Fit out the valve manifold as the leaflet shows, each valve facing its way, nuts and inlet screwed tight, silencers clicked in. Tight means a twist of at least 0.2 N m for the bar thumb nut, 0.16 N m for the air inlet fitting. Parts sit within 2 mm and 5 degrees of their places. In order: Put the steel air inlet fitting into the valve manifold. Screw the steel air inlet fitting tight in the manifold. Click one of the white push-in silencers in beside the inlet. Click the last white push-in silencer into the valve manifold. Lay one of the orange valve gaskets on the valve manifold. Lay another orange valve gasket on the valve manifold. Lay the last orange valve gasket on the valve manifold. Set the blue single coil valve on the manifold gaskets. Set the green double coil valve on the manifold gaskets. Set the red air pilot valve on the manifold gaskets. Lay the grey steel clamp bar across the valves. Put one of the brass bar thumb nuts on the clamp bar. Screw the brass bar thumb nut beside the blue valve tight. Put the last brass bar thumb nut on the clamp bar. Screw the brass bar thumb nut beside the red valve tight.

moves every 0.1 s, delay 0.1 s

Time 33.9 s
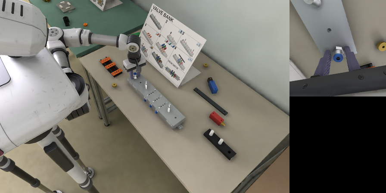C554 R485724447500600500424499435032e394657446

R500499500500445500500
R500499500500445500500e498495499
R500500500500446500500
R500501500500446500500
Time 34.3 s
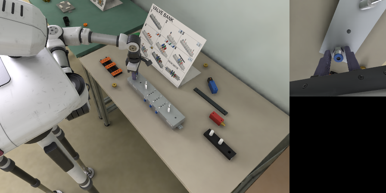C554 R484723447500600499495499400032e395654446

R500500500500445500500
R500500500500445500500e500495499
R500500500500446500500
R500500500500446500500
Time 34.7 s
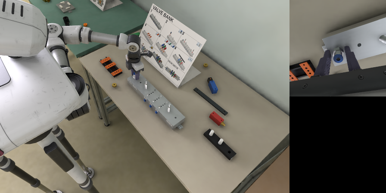C554 R484724447500600499568500427032e395651445

R500499500501445500500
R500499500500445500500e501493499
R500500499500445500500
R500501500500446500500
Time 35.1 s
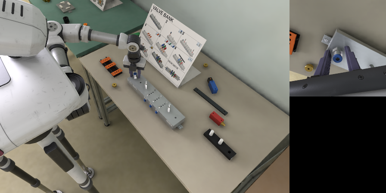C554 R484723447500600499600500499032e395648445

R500500500500446500500
R500499500500449500500
R500500500500467500500
hold
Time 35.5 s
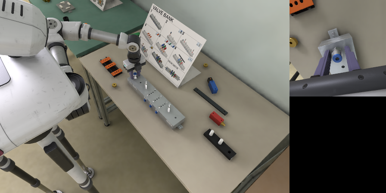C554 R484723447500600500579500562032e396644444

hold
R500500500500500500467
hold
hold
hold
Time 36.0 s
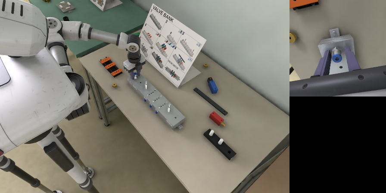C554 R484724447500600499577501563024e396644444

hold
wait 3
R501500501500522500500e499508502
R501500501500543500500
R501500501500552500500
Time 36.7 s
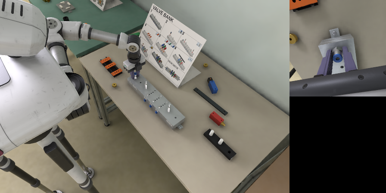C554 R484724447500600499589501546023e396646444

R501500501500553500500
R500500501500554500500
R500500501500554500500
R500500501500553500500
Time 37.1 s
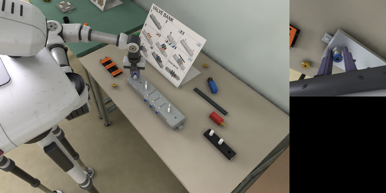C554 R484724447499600500596500471023e395649445

R501500501500553500500
R500500501500553500500
R500500501500553500500
R500500501500553500500
